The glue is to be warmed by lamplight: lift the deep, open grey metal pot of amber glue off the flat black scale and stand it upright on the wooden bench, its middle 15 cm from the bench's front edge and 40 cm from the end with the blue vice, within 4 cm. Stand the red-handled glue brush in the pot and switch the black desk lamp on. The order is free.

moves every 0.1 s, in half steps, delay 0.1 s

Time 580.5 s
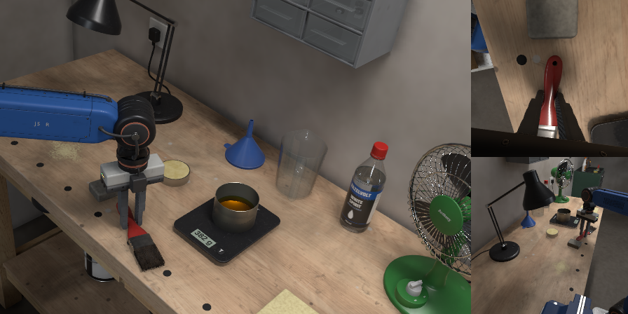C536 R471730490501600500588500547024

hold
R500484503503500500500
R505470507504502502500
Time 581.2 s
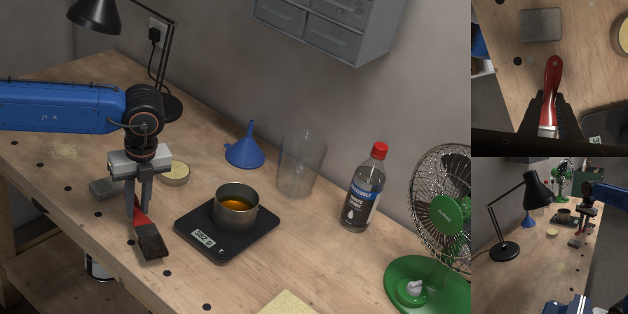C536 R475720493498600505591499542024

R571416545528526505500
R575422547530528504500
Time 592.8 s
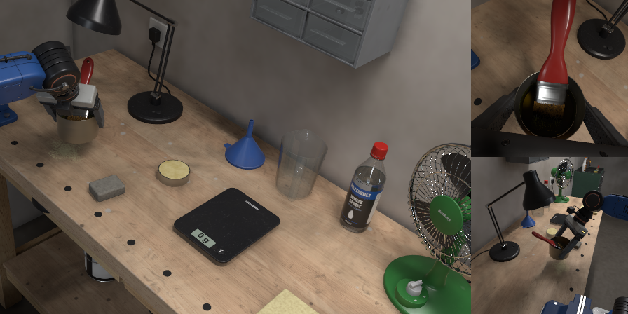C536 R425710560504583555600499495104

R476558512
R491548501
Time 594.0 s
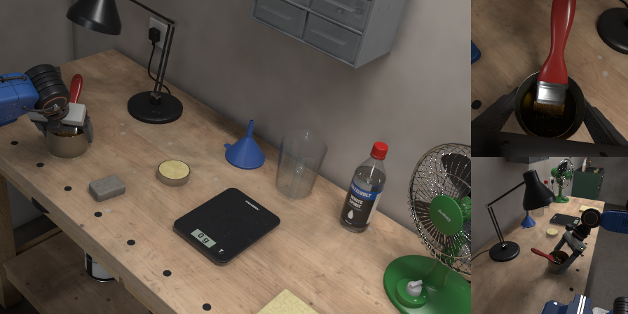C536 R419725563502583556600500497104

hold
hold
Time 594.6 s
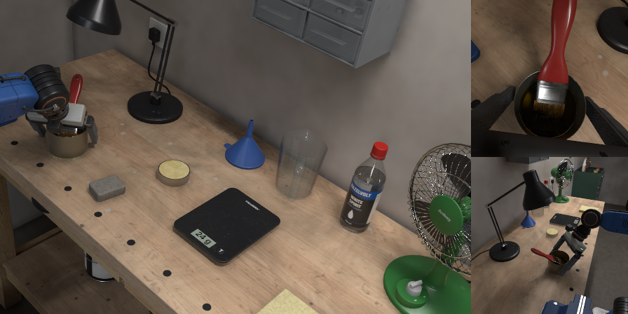C536 R419724562503583556600499497128

R498416470504496499500
R505408472506494501500
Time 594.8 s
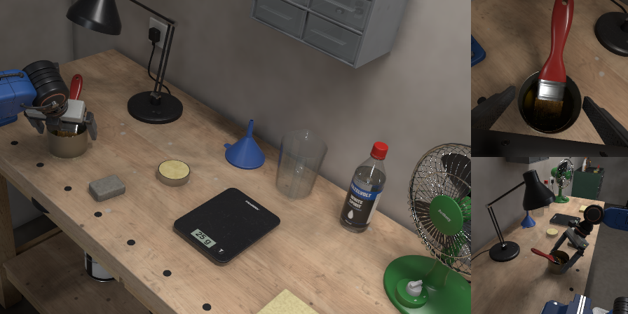C536 R419719560502582557600500498128

R524418488506492501500
R548440513506492501500
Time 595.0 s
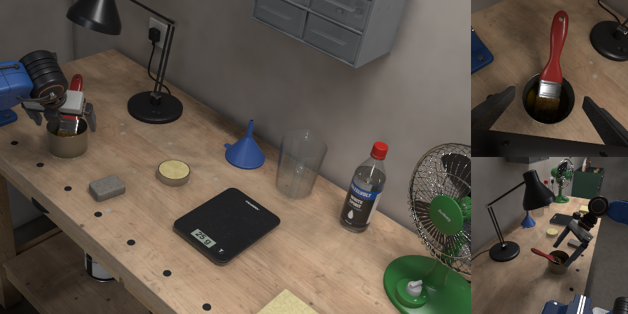C536 R419709557500581559600500500128

R569466535508490501460
R582482550510490500460
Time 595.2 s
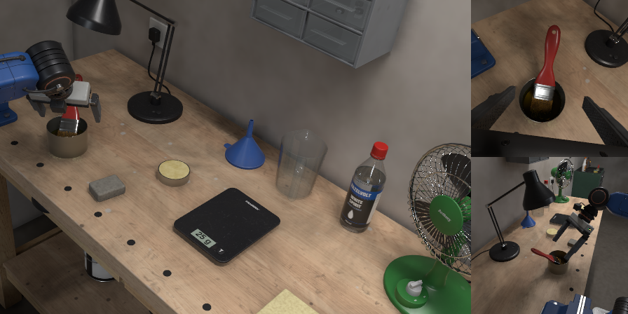C536 R424703558498580560600500503128

R589496557510488500460
R592502560510490500500
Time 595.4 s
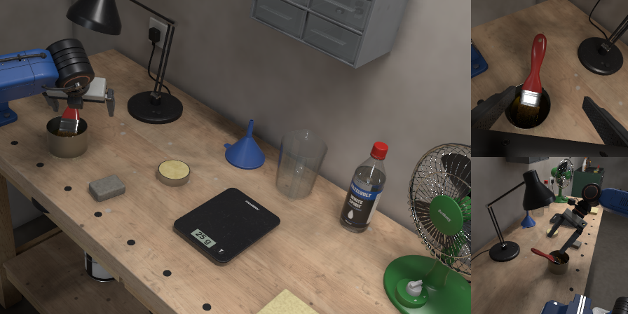C536 R432701562496578563600500507128

R589506567510490500460
R584508573510490500460
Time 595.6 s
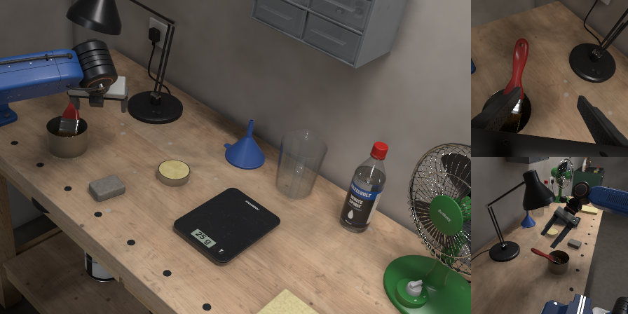C536 R441702569492576564599501511092

R580516578510490500500
R574520580510492500500
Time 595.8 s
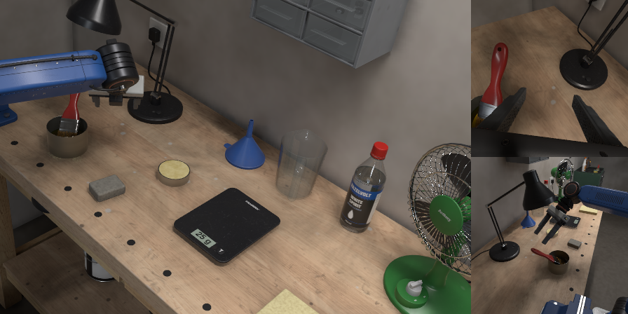C536 R450703576490574566599501515088

R567524585510494500460
R562526588510494500460
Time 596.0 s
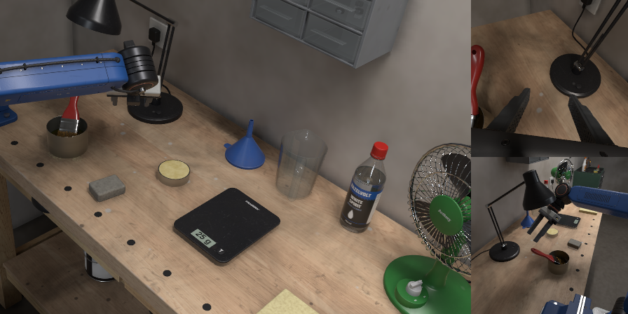C536 R458705585487572568598501518058

R556528586509494499460
R549528580507494500481
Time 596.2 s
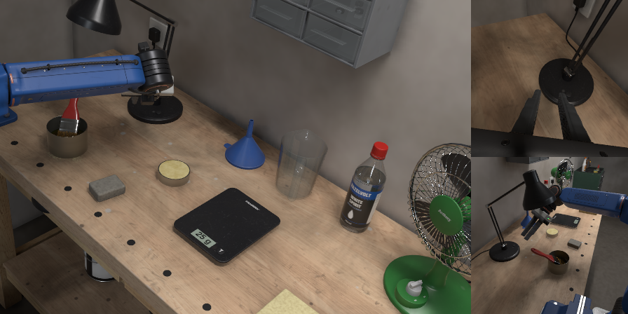C536 R465708594485570570598501521019

R539522566507496500500
R524514544504498499500
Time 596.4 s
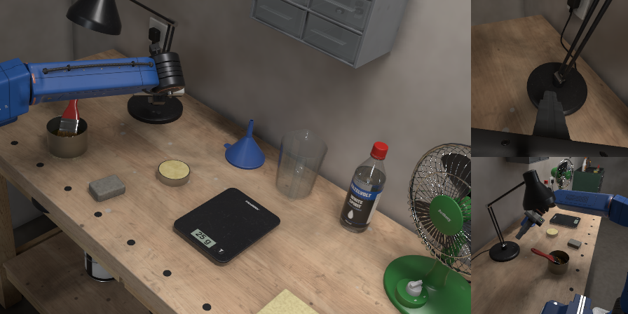C536 R470711602483569571597500523000

R509504523
R502498510502500499500
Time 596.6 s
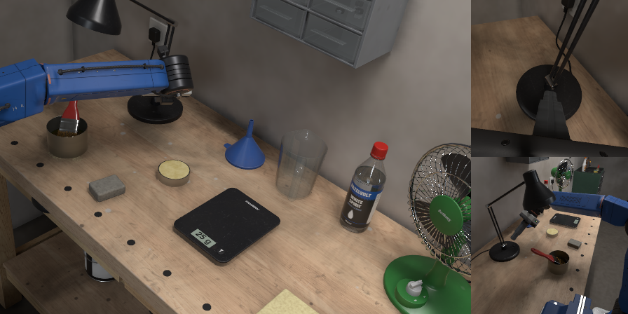C536 R473713607482568571597500524000

hold
hold
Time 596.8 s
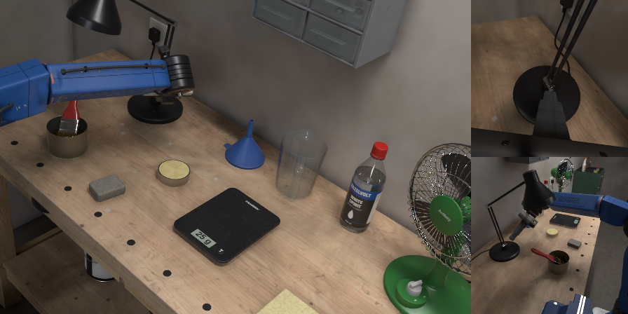C536 R474714609482567572597500524000

hold
R495508496
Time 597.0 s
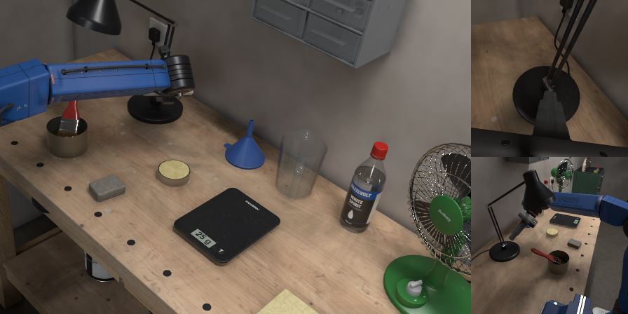C536 R474714609482567572597500524000

R494520495
R495530493
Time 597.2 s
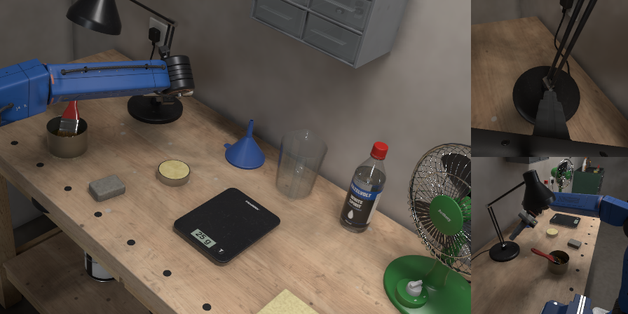C536 R474715609482567572597500524000

R495532493
R495528496
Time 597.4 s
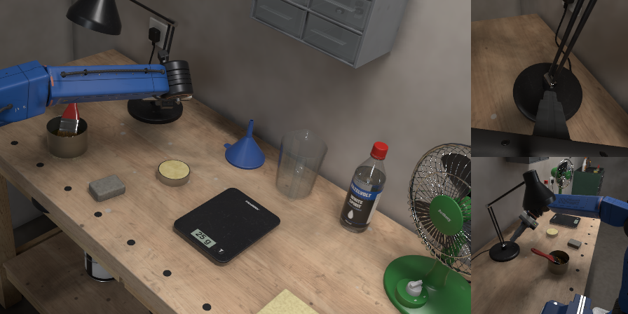C536 R473717608482567572597500524000

R494520499
R496512501
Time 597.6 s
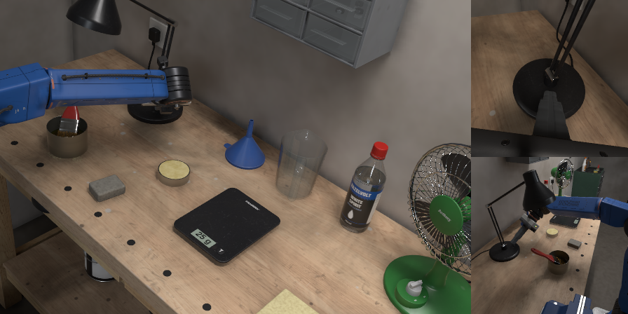C536 R473721608482567572597500524000

R497508500
hold
